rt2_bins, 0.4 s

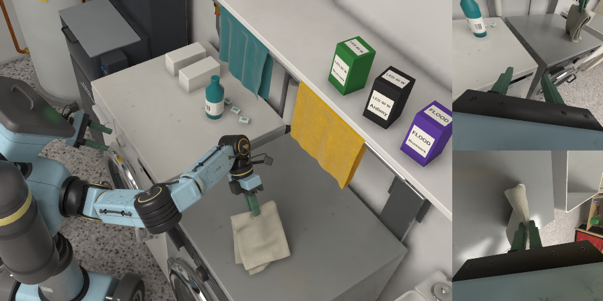R 95 -696 169, -41 -41 -81, -57 -58 58, 8. L 270 -170 148, 17 -88 -45, -99 -15 -7, 58. Camera -727 -746 1422, 63 11 -77, 21 -98 3

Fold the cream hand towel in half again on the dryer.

0 164 165 84 119 137 128 244 128 128 128 128 128 128 120
